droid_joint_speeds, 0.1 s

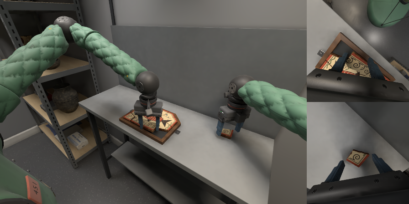R joints 103 56 -102 106 96 -86 -2, 761 -322 848, 0 0 -100, 78 -63 0, 83. L joints 117 24 -111 123 -74 70 120, 561 -41 864, 0 0 -100, -48 88 0, 60. Torso joints 473. Base. Camera 186 -370 1286, 67 54 -51, 62 -79 -2

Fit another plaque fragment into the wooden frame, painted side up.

[-0.02, -0.02, 0.00, -0.01, -0.02, 0.02, 0.00, 0.25, -0.02, -0.02, -0.01, -0.03, -0.01, 0.00, -0.01, 0.54, 0.000, 0.000, 0.000, 0.00]
